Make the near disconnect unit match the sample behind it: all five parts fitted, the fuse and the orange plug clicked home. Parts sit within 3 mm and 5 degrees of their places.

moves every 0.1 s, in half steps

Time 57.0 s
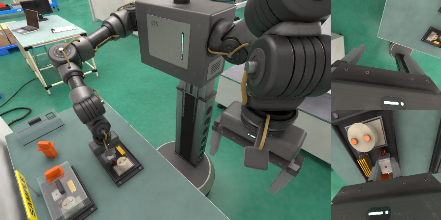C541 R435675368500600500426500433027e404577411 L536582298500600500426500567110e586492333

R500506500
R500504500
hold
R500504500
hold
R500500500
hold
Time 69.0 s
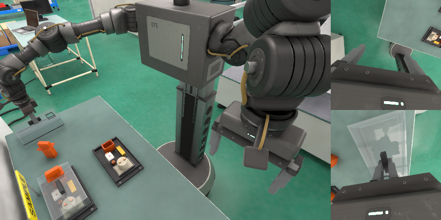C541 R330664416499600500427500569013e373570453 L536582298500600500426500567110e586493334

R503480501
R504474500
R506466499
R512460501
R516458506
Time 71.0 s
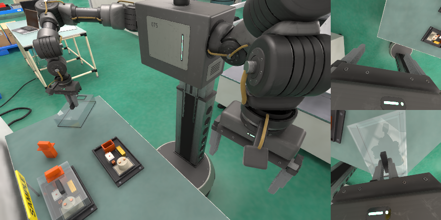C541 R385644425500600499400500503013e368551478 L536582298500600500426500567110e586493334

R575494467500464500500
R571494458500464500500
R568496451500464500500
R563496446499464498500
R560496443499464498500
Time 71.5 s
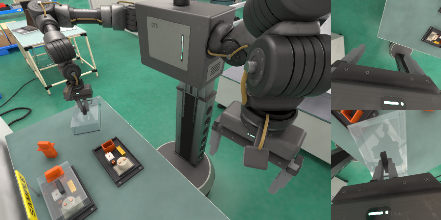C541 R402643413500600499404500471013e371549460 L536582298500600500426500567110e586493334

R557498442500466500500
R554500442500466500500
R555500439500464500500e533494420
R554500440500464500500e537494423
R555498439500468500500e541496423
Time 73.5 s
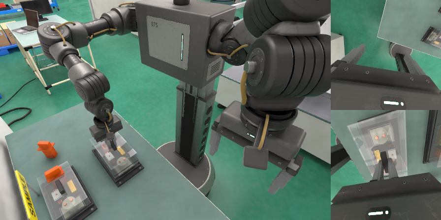C541 R441655370501600499425500433013e403559409 L536582298500600500426500567110e586493334

R503514501
R501508502
hold
hold
hold
R500498500
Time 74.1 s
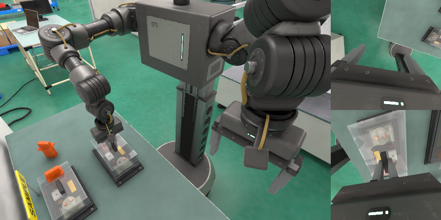C541 R441657370500600499425500433013e403560409 L536582298500600500426500567110e586493334

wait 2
R500500500
R500502500500498500500
hold
R501504502
R501506502
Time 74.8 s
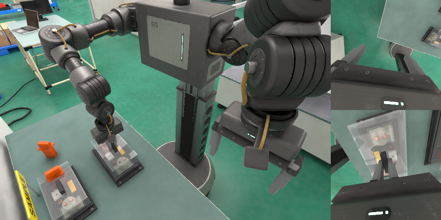C541 R441658370500600499426500433013e403561409 L536582298500600500426500567110e586493334

R500508500
R500506500
R500506500
R501506502
R500508500
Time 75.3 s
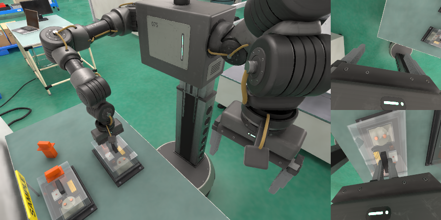C541 R441660370501600499426500433013e403562409 L536582298500600500426500567110e586493334

R502510499
R502508499
R502506499
R502504499500500500500
R502504499
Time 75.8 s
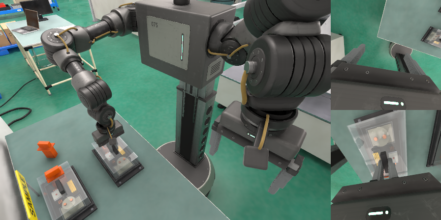C541 R441662370500600500426500433013e404564408 L536582298500600500426500567110e586493334

R500504500
R500506500
R500500500
hold
hold
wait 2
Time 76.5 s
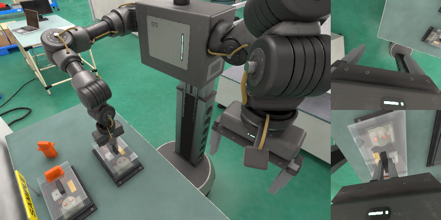C541 R441662370500600500426500433013e404564408 L536582298500600500426500567110e586493334

hold
R502500499500500500523
hold
hold
hold
hold
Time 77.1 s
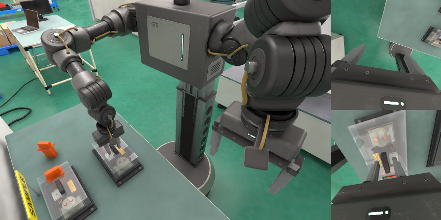C541 R441662370500600500426500433036e404564408 L536582298500600500426500567110e586493334

hold
R498500501
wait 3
R500498500
R500496500
R500492500
R501488502
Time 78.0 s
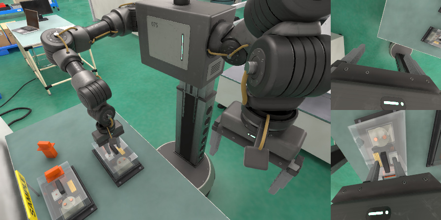C541 R441661370500600500426500433036e404563408 L536582298500600500426500567110e586493334

R501484502
R500480500
R500476500
R500472500
R496468500
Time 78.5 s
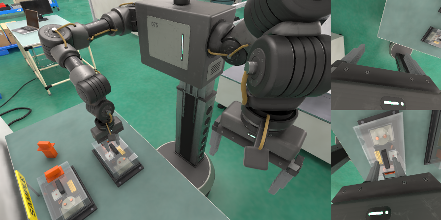C541 R441656370500600499426500433036e403560409 L536582298500600500426500567110e586493334

R491466500
R481470502500504500500
R469478504500508500500
R458488504500514500500
R453496504502520499500
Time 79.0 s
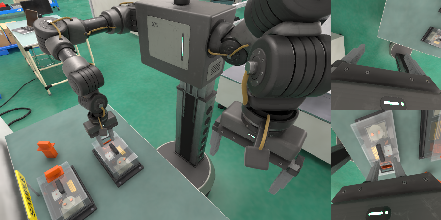C541 R436649371500600499423500437036e400555412 L536582298500600500426500567110e586493334

R451498503502530499500
R450500501500536500500
R450500501500538500500
R451500503501540502500
R450500506501540502500e479498521
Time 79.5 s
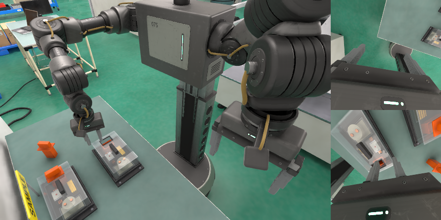C541 R423649371500600500407500463036e394556418 L536582298500600500426500567110e586493334

R450500506498540501500e482484522
R450500506498540501500e484480518
R450498506500540500500e484490518
R451498503500540500500e484502518
R451502503500540500500e482514522
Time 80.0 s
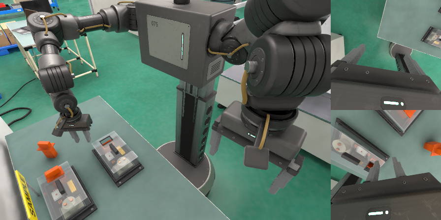C541 R410649373500600500400500498036e389554423 L536582298500600500426500567110e586493334

R450498501500540500500e486506518
R449498504500540500500e486504518
R449498504500540500500
R450502506500540500500
R449502504501540502500
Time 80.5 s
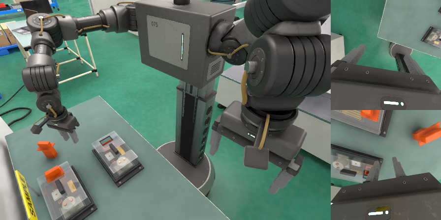C541 R398649374500600500406500533036e386556427 L536582298500600500426500567110e586493334

R449500504501540502500
R451500503500540500500
R449500504498540501500
R449500504498540501500
R451500503500540500500e495492503
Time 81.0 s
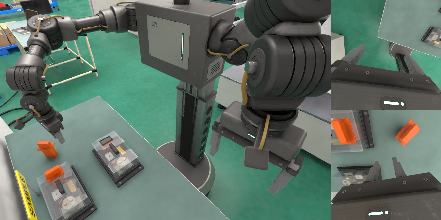C541 R385649374500600500423500564036e383558430 L536582298500600500426500567110e586493334

R451500503500540500500e498490501
R451498503501540502500
R452498505501540502500
R453498504500540500500
R458500504500540500500
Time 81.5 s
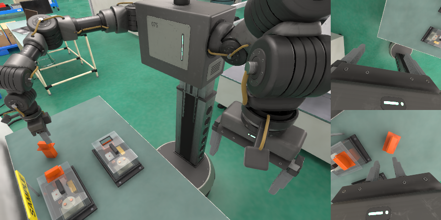C541 R372649375500600500450500587036e383558431 L536582298500600500426500567110e586493334

R464500504500540500500
R468504502501540502500
R472506502501538502500
R481512502498536501500
R487514501498536501500
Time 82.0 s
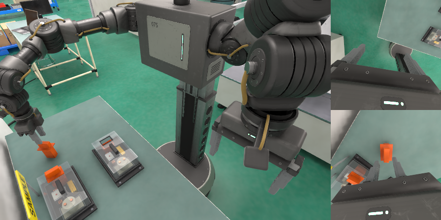C541 R365650376500600500483500599036e384561430 L536582298500600500426500567110e586493334

R492516502500530500500
R496512500500522500500
R500508500500514500500
R500504500500510500500
hold
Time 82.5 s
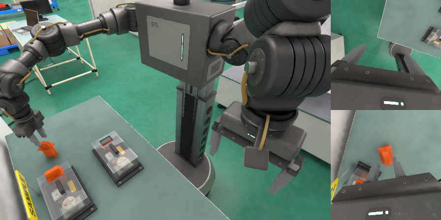C541 R364653376500600500502500600036e385564429 L536582298500600500426500567110e586493334

hold
hold
R501504502
R501508502
R499514503
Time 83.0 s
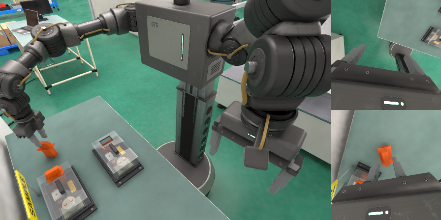C541 R364654376500600500502500600036e385565429 L536582298500600500426500567110e586493334

R498520501500502500500
R498524501
R500522500
R501522502
R501522502
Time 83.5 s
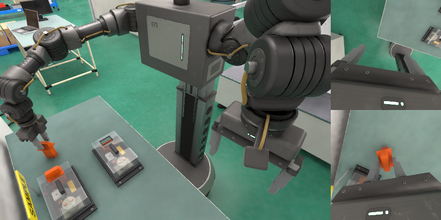C541 R364660377500600500503500600036e385568428 L536582298500600500426500567110e586493334

R500518500
R499512498
R500506500
hold
hold
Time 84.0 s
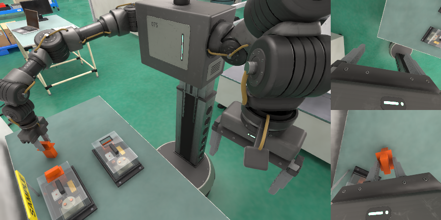C541 R364662377500600500503500600036e386570428 L536582298500600500426500567110e586493334

hold
R500500500500502500464
hold
hold
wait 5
R502494499
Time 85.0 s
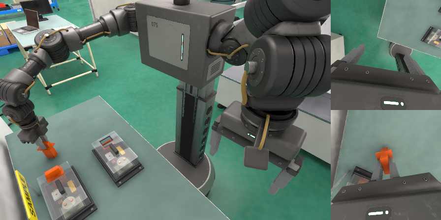C541 R364662376500600500504500600018e386570428 L536582298500600500426500567110e586493334

R503488501
R503476501
R505464502500498500500
R512450501500494500500e487458510
R519442502500490500500e487444515
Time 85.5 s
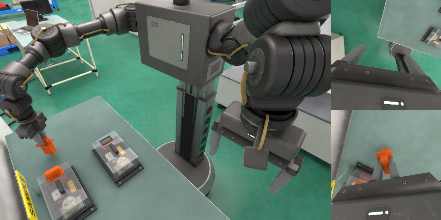C541 R366654377499600500501500600018e384565430 L536582298500600500426500567110e586493334

R534440506500484500500e483442521
R548442508500478500500e484442523
R562452511500474500500e490448520
R572462508500472500500e495456513
R578474510502472499500
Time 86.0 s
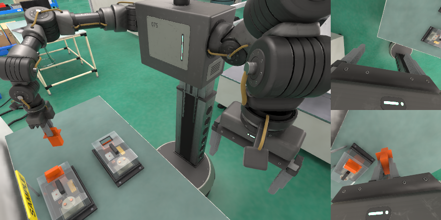C541 R380642379499600500480500598018e381552435 L536582298500600500426500567110e586493334

R579472507502472499500e503468501
R582480510502472499500e508464494
R583484508500472500500e509472491
R586490509499472498500e510482489
R583492508499472498500
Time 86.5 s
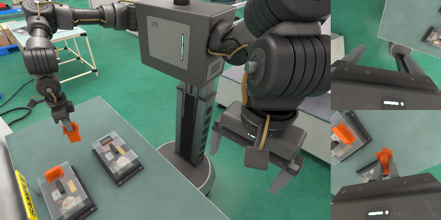C541 R401638381499600500457500590018e383545434 L536582298500600500426500567110e586493334

R582496510502470499500
R582498510502472499500
R583500512500472500500
R585500511499474498500
R578500510499478498500
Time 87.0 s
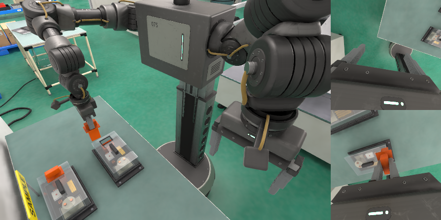C541 R422638383499600499436500577018e387544427 L536582298500600500426500567110e586493334

R565504507502486499500
R545514506
R528522503500498500500
R512520501
R503514501
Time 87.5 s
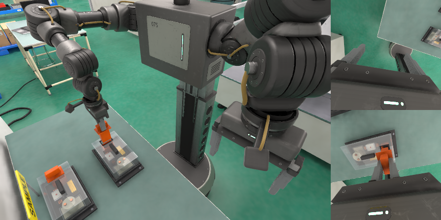C541 R430642384499600500433500574018e391547422 L536582298500600500426500567110e586493334

R498508501
hold
hold
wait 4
R499500498
R499502498
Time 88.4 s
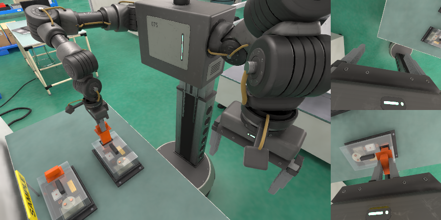C541 R430643384499600499433500574018e391548422 L536582298500600500426500567110e586493334

R500504500
R498506501
R497508499500502500500
R497508499
R500508500
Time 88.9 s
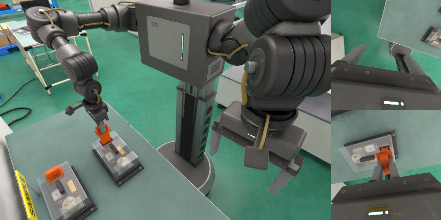C541 R429645384499600500433500575018e391549422 L536582298500600500426500567110e586493334

R501510502
R503510501
R501510502
R500510500e505502496
R500510500
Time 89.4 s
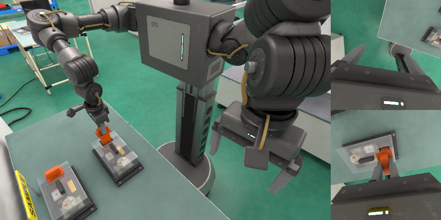C541 R430647384499600500433500575018e391551421 L536582298500600500426500567110e586493334

R500510500
R500512500
R500512500
R500512500
R500512500
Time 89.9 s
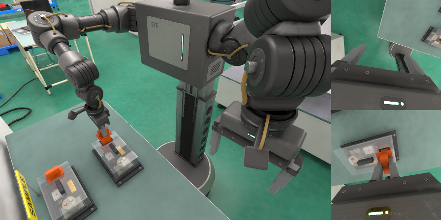C541 R430651384499600500433500575018e391553421 L536582298500600500426500567110e586493334

R500510500
R501510502
R500512500
R500512500
R498510501
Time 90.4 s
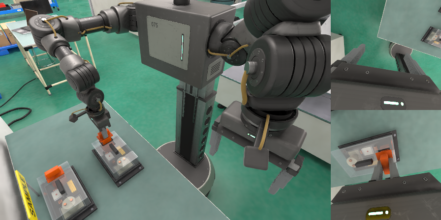C541 R430654384499600500433500575018e391555420 L536582298500600500426500567110e586493334

R498510501
R498510501
R500512500
R500514500
R499516498
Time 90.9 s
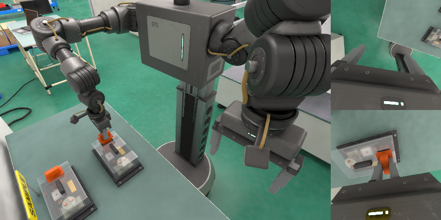C541 R430656384499600500433500575018e392557420 L536582298500600500426500567110e586493334

R497516499
R500498500
hold
hold
hold
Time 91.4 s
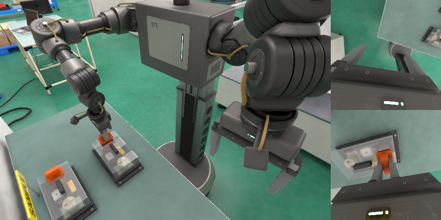C541 R430657384499600500433500575018e392558420 L536582298500600500426500567110e586493334

hold
hold
hold
R497500499
R497502499
R497506499
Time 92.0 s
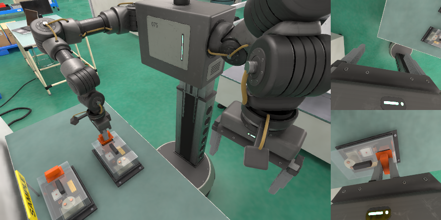C541 R430657384500600500433500575018e392558420 L536582298500600500426500567110e586493334

R497508499
R498510501
R498514501
R498516501
R499518498
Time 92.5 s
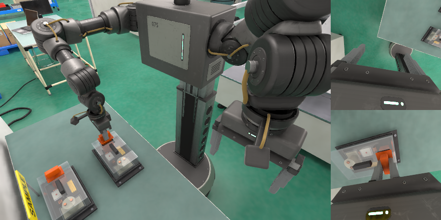C541 R430657384499600500434500575018e391558420 L536582298500600500426500567110e586493334

R499522498
R499522498
R497520499
R497518499
R497518499
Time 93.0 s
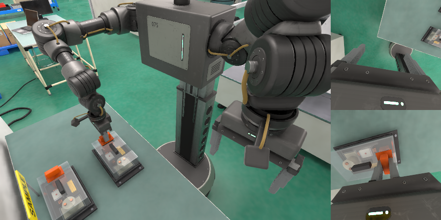C541 R430659384499600500433499575018e392560420 L536582298500600500426500567110e586493334

R499518498
R499520498498500501500
R497520499
R497518499
R497520499
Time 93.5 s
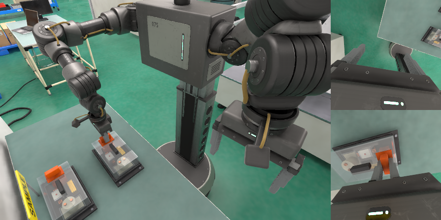C541 R430660384499600500433499575018e392561420 L536582299500600500426500567110e586493334

R497524499
R497526499
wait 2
R497524499
R497520499
R497516499
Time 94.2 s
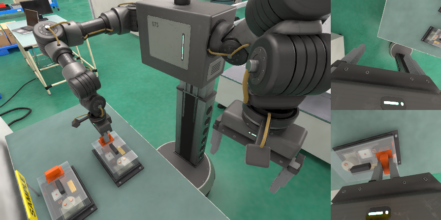C541 R430660384499600500433500575018e392561420 L536582299500600500426500567110e586493334

R498512501
R498506501
R498504501
R500500500
R500498500
hold
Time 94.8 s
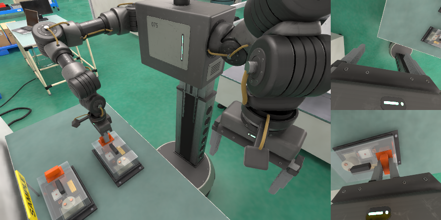C541 R430660384499600500433500575018e392561420 L536582298500600500426500567110e586493334

R499496498
hold
hold
R500498500
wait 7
R500500500500500500516
hold
hold
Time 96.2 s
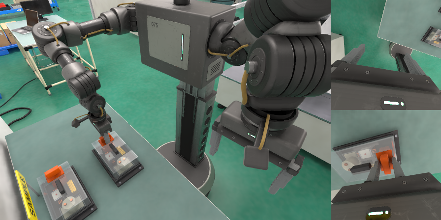C541 R430660384499600500433500575033e392561420 L536582298500600500426500567110e586493334

hold
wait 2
R501490502
R501476502
R498458501
R498444501
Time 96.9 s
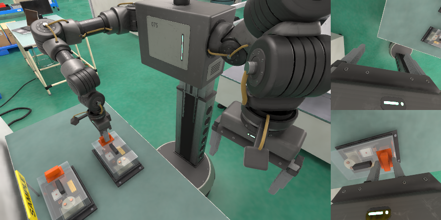C541 R430656384499600500433500575034e391558420 L536582298500600500426500567110e586493334

R503432501
R506426504
R511424508
R517428512e505438506
R525430517500500500500e513422505
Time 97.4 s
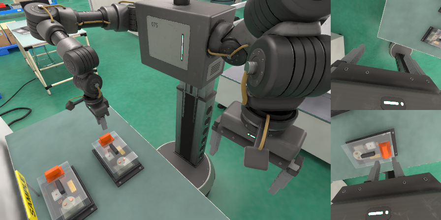C541 R431638385499600499433500575034e391544423 L536582298500600500426500567110e586493334

R532434521e521424501
R535440523e519438502
R536446521
R526462514
R517476508
